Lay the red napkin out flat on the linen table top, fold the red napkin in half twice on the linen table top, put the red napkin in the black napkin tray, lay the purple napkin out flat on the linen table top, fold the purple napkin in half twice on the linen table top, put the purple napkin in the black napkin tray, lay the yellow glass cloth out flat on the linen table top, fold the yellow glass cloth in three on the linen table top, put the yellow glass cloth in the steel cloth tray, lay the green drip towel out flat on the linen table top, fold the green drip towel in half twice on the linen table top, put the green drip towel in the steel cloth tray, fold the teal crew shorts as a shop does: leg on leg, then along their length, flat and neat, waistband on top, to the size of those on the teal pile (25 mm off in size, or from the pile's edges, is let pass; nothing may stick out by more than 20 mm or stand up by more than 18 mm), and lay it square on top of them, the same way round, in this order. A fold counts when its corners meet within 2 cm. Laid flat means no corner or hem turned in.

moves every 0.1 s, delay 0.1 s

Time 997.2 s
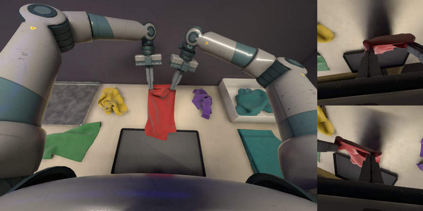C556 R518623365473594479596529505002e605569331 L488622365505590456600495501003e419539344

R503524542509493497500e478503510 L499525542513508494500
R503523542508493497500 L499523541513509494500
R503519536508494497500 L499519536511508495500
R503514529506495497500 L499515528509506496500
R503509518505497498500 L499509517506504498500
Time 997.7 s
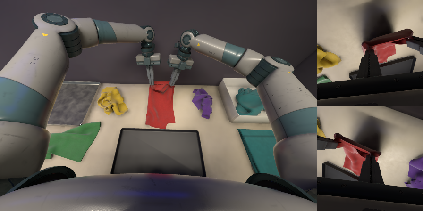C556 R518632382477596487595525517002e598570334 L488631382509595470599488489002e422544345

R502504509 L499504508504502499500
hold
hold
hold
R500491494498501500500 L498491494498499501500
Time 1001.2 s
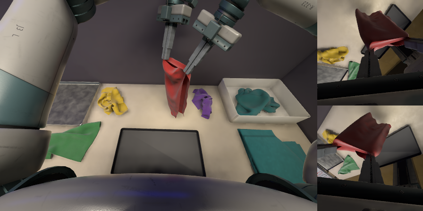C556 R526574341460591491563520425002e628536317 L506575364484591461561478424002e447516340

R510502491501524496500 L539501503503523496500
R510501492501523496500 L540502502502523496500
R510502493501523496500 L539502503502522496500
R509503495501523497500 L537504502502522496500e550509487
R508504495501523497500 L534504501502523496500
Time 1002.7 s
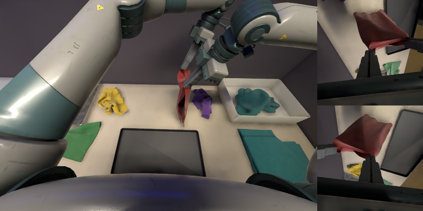C556 R525592337465592519498520402002e631539315 L525592367463591483495480402002e475525337

R459525499501498510500e486527515 L460525500500501510500e486511507
R461526499501497507500 L461525500500501507500
R464527498501497504500 L462526500500502503500
R465528498502497502500 L464527499499502501500
R466529499502497501500 L465528500499502500500
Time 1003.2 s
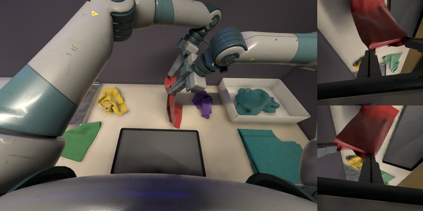C556 R511601338455587519499521402002e625547320 L511602368453587483495479402002e468527340

R466530499502497500500 L467529500498503499500
R467531499502496499500 L468529501498503499500e473513508
R468531499502496498500 L468531501498504498500
R468532499502495497500 L469531500498505497500
R469533499502494495500e463518518 L470532500498506495500
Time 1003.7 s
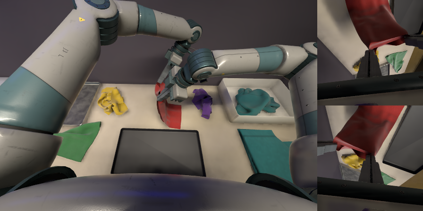C556 R498614338454587519503523403002e613556329 L498614368453587483491476403002e456532343

R470533499503493494500 L471532500498506494500
R471533499503492493500 L471532500498507493500
R471534499503492493500 L471533500497507493500
R471534499503492493500e459514514 L472533501497508493500
R472534499503491492500 L473533501497508492500
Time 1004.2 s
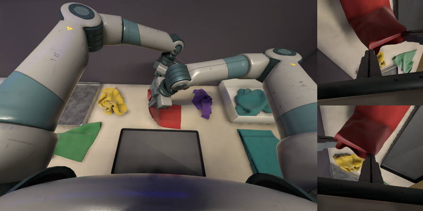C556 R486628338460590518514526404002e597564336 L486629369458590484480474406002e441539346

R473534499502490491500 L473533501498510491500
R474533499502489490500 L473533501498511489500
R474534498502488489500 L474534501498512488500
R474534498502487488500 L474534501498512488500
R474534498502487487500 L475533501498513487500
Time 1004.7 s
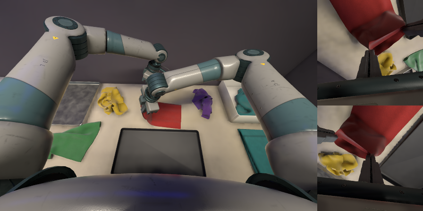C556 R475642338469594516531525408002e578567340 L475642369469594486464474411002e425547345

R476532499502487486500 L476532501498513487500
R477529499502488486500 L477530500498513486500
R479526498500489487500 L480526500499511486500
R481523499499490488500 L482523499500509487500
R483521498499491487500 L484521500501509487500
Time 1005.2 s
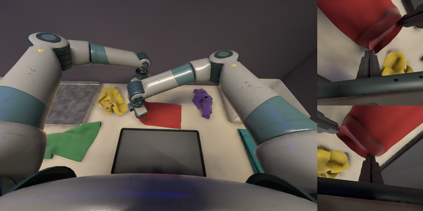C556 R465655338485598513551519416002e556569342 L466656370484598487444480420002e408556341

R484519499499491487500 L484520499502509487500
R487516499499492488500 L487517500502508487500e470513486
R490512499499494490500 L489513499501506489500
R495506499499496494500
L498503499
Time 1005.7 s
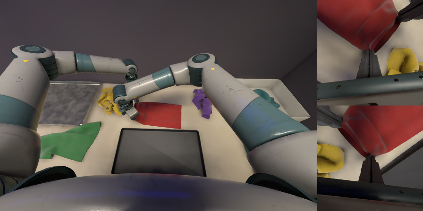C556 R459664337502599510563507423002e539571339 L460664370501599489432493427002e394562335

hold
R501499499
hold
hold
hold
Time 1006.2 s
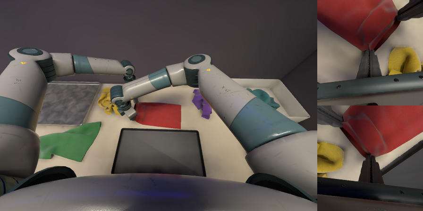C556 R458665337504599510565505424002e536571339 L459665370503599489431494428002e392563334

hold
R499503500500498498500 L498502500500502498500
R496506500500497497500 L496506501500503497500
R494509500500496496500 L493510502500504496500
R493510500500496496500 L493510502501504495500
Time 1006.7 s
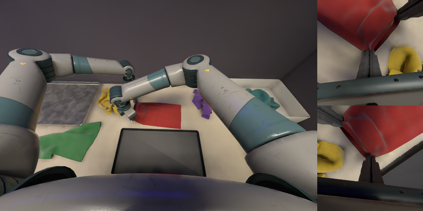C556 R457666338505599510566504425002e534572338 L458666371505599489430495429002e391564334

R496507500500497497500 L495507501
hold
L500502499
hold
R501499499
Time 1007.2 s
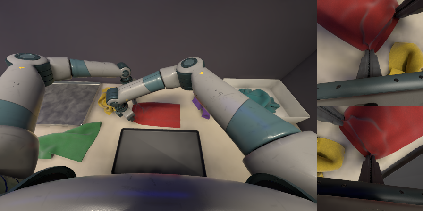C556 R456668338509599510569501427002e530573337 L456669371509599489427499431002e389566332

hold
hold
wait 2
R501500499500500500514 L501499499500500500515
R501500499500500500505 L501499499500500500505
R501501499500500500495 L501500499500500500504
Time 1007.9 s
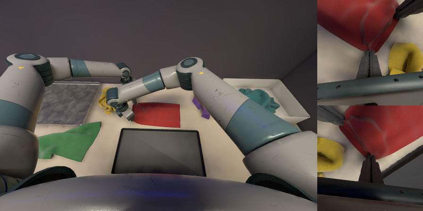C556 R456668338509599510569501427013e530573337 L456669371509599489427499431004e388566332

hold
R501500499501500500503 L501500499500500500504
R500500499 L501500499
R500500499500500500505 L501500499500500500504
L501500499
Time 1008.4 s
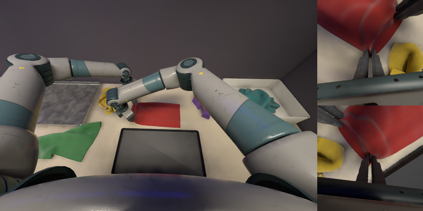C556 R456669338509599510569501427009e530574337 L456670371509599489427499431010e389566332

R501501499500500500509 L501500499500500500508
hold
R501501499500500500510 L501500499500500500511
hold
R501499500500500500507 L500498499500500500506
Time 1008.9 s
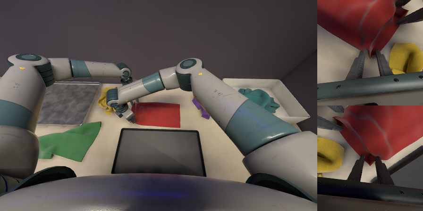C556 R456670338509599510569501427033e529574336 L456670371509599489427499431033e389567332

R501493500 L500492499
R501486499500500500503 L500486499500500501504
R501479499 L501479499
R501476498 L501476499
R502477499 L501478499
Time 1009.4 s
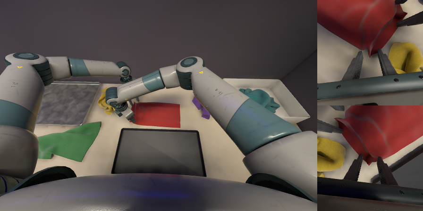C556 R456666338509599510569501427043e530572337 L456667371508599489427499431043e388565332

R501481500 L501482499
R501488500 L501488499
R501494499500500500505 L501493499500500500505
hold
R501498499501500500497
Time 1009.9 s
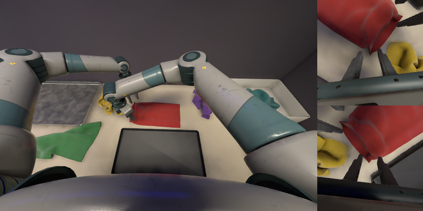C556 R456660338509599510569501427048e530568338 L456660371508599489427498431045e387562332

L501499499500500500497
hold
hold
hold
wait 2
R510496499499497501500 L501497497501498501500
